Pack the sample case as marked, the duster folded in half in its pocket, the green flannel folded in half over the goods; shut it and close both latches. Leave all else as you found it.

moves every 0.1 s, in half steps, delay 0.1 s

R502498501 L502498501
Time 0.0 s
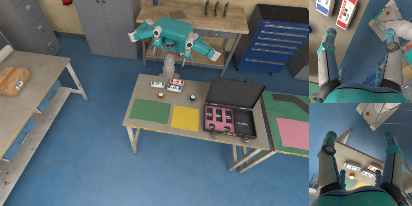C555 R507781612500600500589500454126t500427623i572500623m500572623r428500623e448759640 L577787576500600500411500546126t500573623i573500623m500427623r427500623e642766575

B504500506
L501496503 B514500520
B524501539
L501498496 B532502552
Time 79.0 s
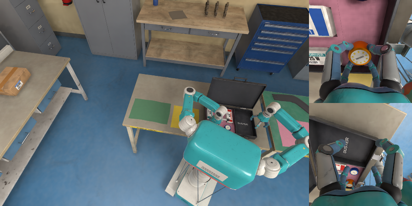C555 R708804414500600500439500421090t500448623i552500623m500552623r448500623e744762352 L627829423500600501558501419046t500528623i530500623m500469623r471500623e572781470

L501518498i475499489m502526489r524499489
Li475499489m502526489r525499489
R499496497 Li475499490m502526489r524499490
Li475499490m502526489r524499490
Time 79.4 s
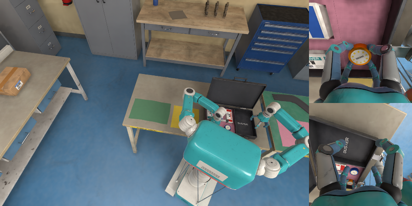C555 R708804414500600500439500421090t500448623i552500623m500552623r448500623e744762352 L627833423500600501558501419046t500529623i531500623m500469623r471500623e572784469

Lt500486495i480499493m502520492r519499493
R498496499500494500500 Lt500495498i493500498m501507498r507500498
R498498499500490500500 Lt500501500i501500500m500499500r499500500
R501498498502490501500 Lt500502500i502500500m500498500r498500500
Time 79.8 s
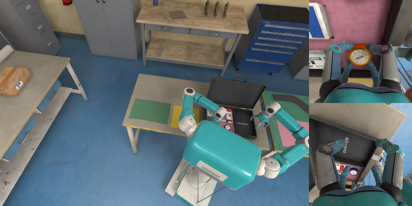C555 R708804414500600500442500419090t500448623i552500623m500552623r448500623e744762352 L627833423500600501558501419049t500530623i532500623m500468623r470500623e572784469

R501498498502490501500 L501492498t500503500i503500500m500497500r497500500
L499476497t500504500i504500500m500497500r496500500
L497456498t500511500i510500500m500490500r489500500
L498446499500506500500i508500500m500492500
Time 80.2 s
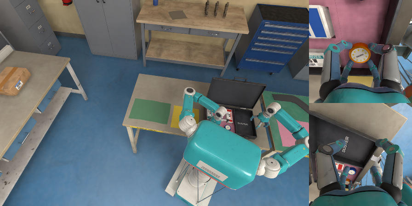C555 R708805414500600500446500416090t500448623i552500623m500552623r448500623e744763352 L627828423501600501558501419058t500535623i536500623m500463623r465500623e572781470

L500446500500512500500m500494500r493500500
L502454501500522500500m500498500
L500466500500532500500
L499474497499536502500
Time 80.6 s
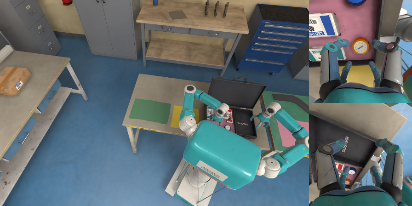C555 R708805414500600500445500416090t500448623i552500623m500552623r448500623e744763352 L627819423501600501544501410071t500542623i542500623m500458623r458500623e573775470

L499478497499536502500
L498478499500536500500
L497476501502536501500
L498476499502536501500
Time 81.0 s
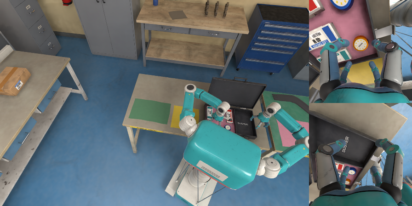C555 R708805414500600500445500416090t500448623i552500623m500552623r448500623e744763352 L627815423500600501518501402071t500542623i542500623m500458623r458500623e573772470

L499478497500536500500
L499480497500536500500
L498480499500536500500e497472501
L499480497500538500500e493464503
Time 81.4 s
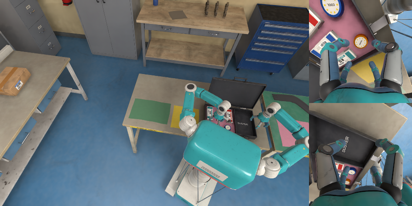C555 R708805414500600500445500416090t500448623i552500623m500552623r448500623e744763352 L627811423500600501490501400071t500542623i542500623m500458623r458500623e574769470

L498480499500536500500e494474501
L498480499499536502500e496488502
R498498499 L498480499499536502500e500490500
L498484499500534500500e500496500
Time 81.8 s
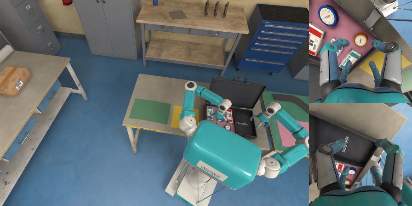C555 R708805414500600500445500416090t500448623i552500623m500552623r448500623e744763352 L627808423500600500466500406071t500542623i542500623m500458623r458500623e573765470

L500486500500532500500
L498486499500524500500
L498488499500516500500
L498492499
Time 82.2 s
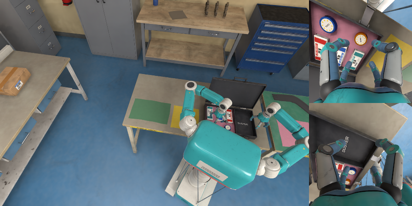C555 R708805414500600500445500416090t500448623i552500623m500552623r448500623e744763352 L627805423500600500446500416071t500542623i542500623m500458623r458500623e573764470

hold
hold
L499496497 B499500503
B497500511
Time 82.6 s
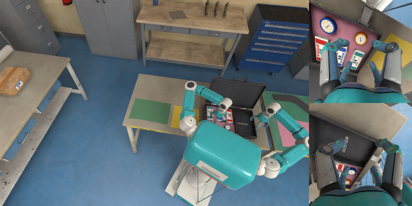C555 R708805414500600500446500416090t500448623i552500623m500552623r448500623e744763352 L627805423500600500446500416071t500542623i542500623m500458623r458500623e573764470

B495500524
B492500536
R496496499 L496498499 B489501546
B487503556
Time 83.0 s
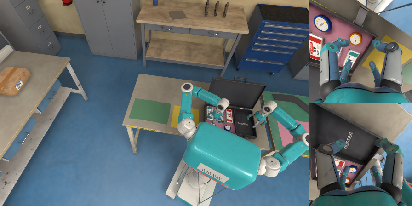C555 R700805419499600500453500412090t500448623i552500623m500552623r448500623e742763361 L618805421500600500453500411071t500542623i542500623m500458623r458500623e561764463

B485504567
R499498502 B484505577
L498496499 B483507586
B482509592
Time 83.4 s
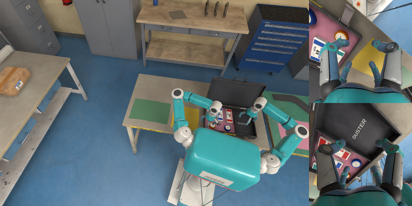C555 R687805426499600500467500406090t500448623i552500623m500552623r448500623e738763373 L606805416500600500467500406071t500542623i542500623m500458623r458500623e546764451

B481511596
B481513597
B482515596
B484517590
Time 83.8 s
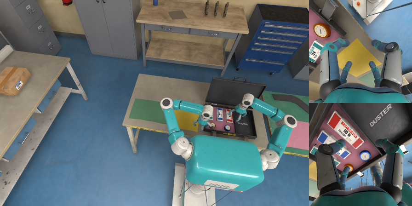C555 R664805434500600500489500401090t500448623i552500623m500552623r448500623e725763395 L588805405500600500490500401071t500542623i542500623m500458623r458500623e519764423

B486519584
B488522574
B491524562
B495525551
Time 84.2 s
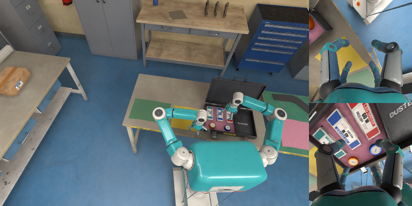C555 R651805436500600500503500400090t500448623i552500623m500552623r448500623e717763405 L579805397500600500503500400071t500542623i542500623m500458623r458500623e509764407

B498527535
hold
R505496496
hold
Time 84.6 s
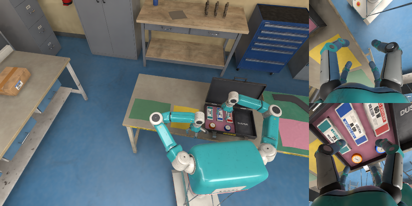C555 R644805438499600500510500401090t500448623i552500623m500552623r448500623e711763413 L575805394500600500511500401071t500542623i542500623m500458623r458500623e504764396

L501498498
hold
hold
hold
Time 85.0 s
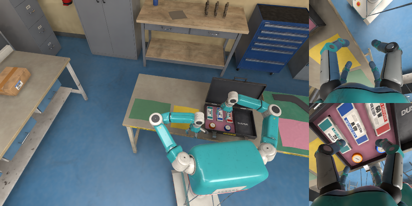C555 R643805438499600500511500401090t500448623i552500623m500552623r448500623e711763413 L575805393500600500511500401071t500542623i542500623m500458623r458500623e503764396

R481492499 L493494517 B500500500
R461486500 L484490538e484482489
R435486499 L469494556e472474481
R426498512 L468504582
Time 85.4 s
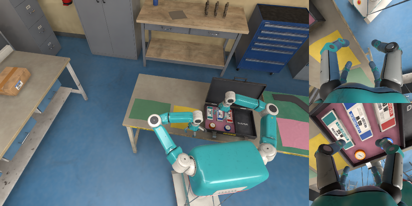C555 R634803437500600500512500401090t500448623i552500623m500552623r448500623e703762416 L570804400500600500512500401071t500542623i542500623m500458623r458500623e500761392

R416508513 L469510598
R406512506 L468512597
R399518509502498501500 L463518596502498501500
R402526513500496500500 L460526597502496501500
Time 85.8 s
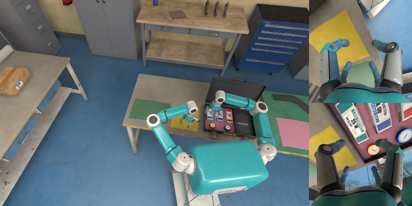C555 R615806440500600500511500401090t500448623i552500623m500552623r448500623e684764420 L564807423500600500511500401071t500542623i542500623m500458623r458500623e499764393

R403530511 L459528595
R408536507 L459530591
R416536506 L465532580
R429536505503498499500 L473532568501498498500
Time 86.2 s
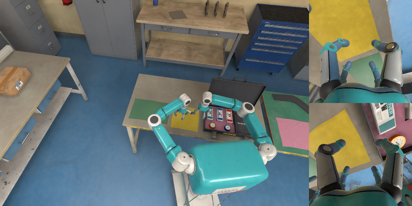C555 R595814443500600499512499401090t500448623i552500623m500552623r448500623e663767419 L555815443500600500513500401071t500542623i542500623m500458623r458500623e501768395

R447530503 L484526552
R466520501 L489518534
R483508500 L496506517
L499500504502500501500
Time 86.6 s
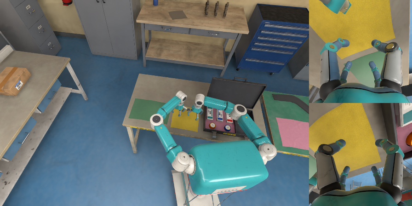C555 R587820444500600500513500401090t500448623i552500623m500552623r448500623e654770416 L552820451501600500514500401071t500542623i542500623m500458623r458500623e504770397

hold
hold
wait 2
Lt500502500i503500501m500499500r497500500
Lt500509502i513500501m500491502r487500501
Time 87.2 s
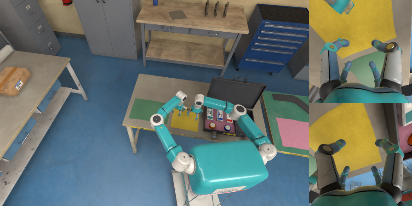C555 R587820444500600500513500401090t500448623i552500623m500552623r448500623e654770416 L552820452500600500513500401071t500542623i542500623m500458623r458500623e504770397

Lt500518503i535500497m500480502r463500496
Lt500526500i544500490m500474500r459500493
Li537500488m500478498r460500485
Lt500513497i522500489r480500489
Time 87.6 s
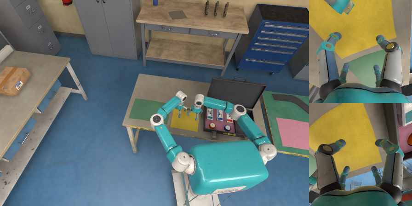C555 R587820444500600500513500401090t500448623i552500623m500552623r448500623e654770416 L552820452500600500513500401105t500559626i571500623m500441626r428500623e504770397

Lt500506498i513500491m500494498r487500490
hold
hold
Rt500499500i503500500m500501500r497500500 Li502500498
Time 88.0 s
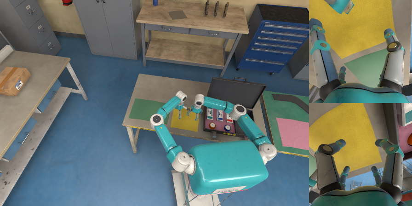C555 R587820444500600500513500401090t500448623i552500623m500552623r448500623e654770416 L552820452500600500513500401126t500572623i595500610m500428623r405500609e504770397

Rt500494501i514500499m500506501r490500500
Rt500489502i526500496m500513501r471500496
Rt500482500i536500489m500518500r465500491
Rt500487500i532500486m500515499r470500488
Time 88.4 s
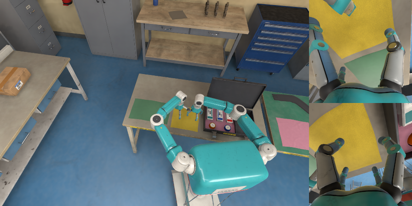C555 R587820444500600500513500401107t500440624i569500622m500561624r431500623e654770416 L552820452500600500513500401126t500573623i596500609m500428623r404500609e504770397

Rt500491499r484500491
Rt500495499r490500493
Rt500498499i504500497
Ri502500498r495500496
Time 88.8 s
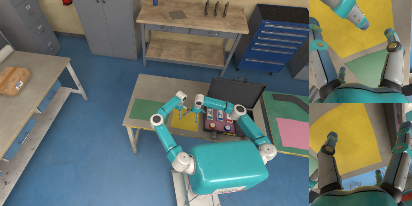C555 R587820444500600500513500401126t500428624i594500610m500573623r408500612e654770416 L552820452500600500513500401126t500573623i596500608m500428623r404500609e504770397

R501506498t500509500m500491500r498500498 L501506498t500490500m500509500
R502524501t500513500m500488500e503510499 L501522498t500487500m500513500
R502536501499502502500t500512500m500488500e499514502 L499536497500502500500t500488500m500512500
R500538500t500509500m500489500 L497540498t500491500m500511500
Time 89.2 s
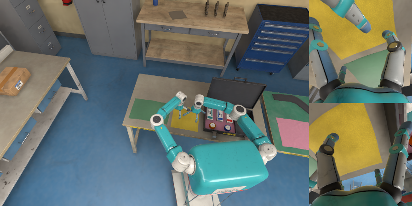C555 R587823444500600500513500401112t500437623i593500611m500563623r406500610e654771416 L552823451500600500513500401111t500562623i596500608m500438623r404500609e504773397

R500540500500502500500t500506500m500489500 L498540499t500494500m500512500
R499540502t500505500m500489500 L499540497t500495500m500512500
R501536503t500505500m500489500 L501534498500502500500t500495500m500511500
R502526501t500506500m500489500 L501524498t500494500m500512500
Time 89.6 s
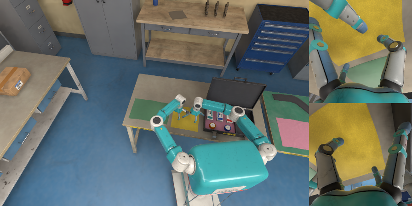C555 R587833444500600500512500401092t500445623i593500612m500551623r406500611e653776416 L551833451500600500512500401091t500554623i596500608m500450623r404500609e504777396

R501520498t500507500m500488500 L501520498t500492500m500512500
R499516497t500508500m500488500 L501518498t500492500m500512500
R498514499t500508500m500488500 L501516498t500492500m500512500
R500514500t500508500m500488500 L501516498t500492500m500512500
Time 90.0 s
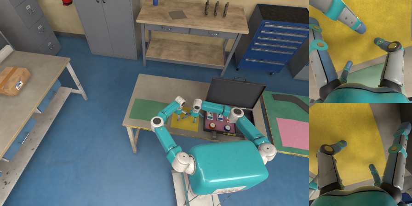C555 R587838445500600500512500401071t500454623i593500612m500538623r406500611e653779415 L552838451500600500512500401069t500546623i596500608m500463623r404500609e505780396

R500512500t500510500m500488500 L501510498t500489500m500507500
Rt500512500m500494500 Lt500488500m500505500
Rt500512500m500495500 L499504497500500500500t500488500m500504500
R503506499t500512500m500497500 Lt500493500m500501500
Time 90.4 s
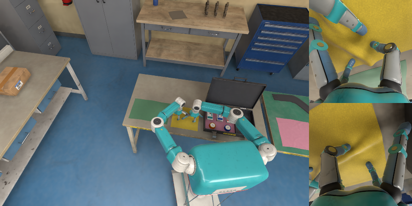C555 R586839445500600500512500401051t500463623i593500612m500528623r406500611e652779415 L552839451500600500512500401050t500536623i596500608m500472623r404500609e505780396

Rt500511497i502500498m500483494r499500499 Lt500489496i498500502m500518493r502500502
Rt500520491i500500499m500467483r501500501 Lt500480491i495500504m500533483r504500503
Rt500523487i497500502m500463477r504500503 Lt500475487m500538475r505500504
Rt500496503i502500498m500512505r497500497 Lt500483492i495500504m500524485r505500504
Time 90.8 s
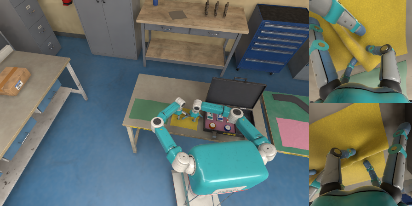C555 R587840445500600500512500401009t500483618i591500613m500506615r407500612e653780415 L552840451500600500512500401010t500517618i594500611m500494615r406500611e505781396

Rt500492507i507500494m500514512 Lt500489495i495500504m500513493r505500504
Rt500496504i507500494m500507507r496500497 Lt500488494i495500504m500514492r505500504
Rt500511495i504500497m500481489r503500502 Lt500485492i494500504m500516489r506500504
Rt500525485i499500501m500465471r505500504 Lt500481489i494500504m500519486r506500504
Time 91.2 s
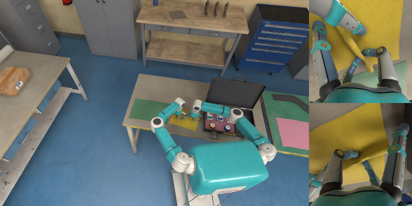C555 R587839445500600500512500401016t500483621i592500612m500512621r405500609e653780415 L552840451500600500512500401000t500513618i589500614m500501612r411500614e505781396

Rt500523486i496500503m500469474r505500504 Lt500479488i494500504m500520485r506500504
Ri495500504m500475480r505500504 Lt500478487i494500503m500522484r506500503
Ri495500504m500475478r506500504 Lt500477485i495500503m500523481r506500503
Ri496500503 Lt500475483m500525479
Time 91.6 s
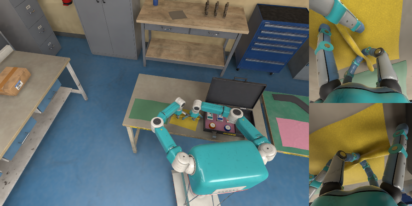C555 R587840445500600500512500401000t500490619i588500615m500502617r411500614e653780415 L552839451500600501512500401000t500513621i581500619m500502615r419500619e505780396

Rt500520486m500474476r506500504 Lt500474482i496500502m500526477r505500502
R500498500r506500503 L499500497i498500501
R500496500r506500503 Lm500527475
R501494498t500521485r506500503 L499500497t500473480i499500500m500527474
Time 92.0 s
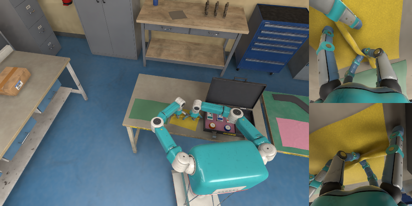C555 R587840445500600500512500401000t500490620i585500617m500502618r417500618e653780415 L552839451500600500512500401000t500513623i578500621m500502617r424500621e505780396

R501494498m500473475r505500503 L499498497
Rr504500502 Li499500500m500527473
R498494499t500521484 L501496498t500473479i498500501
Rm500473474
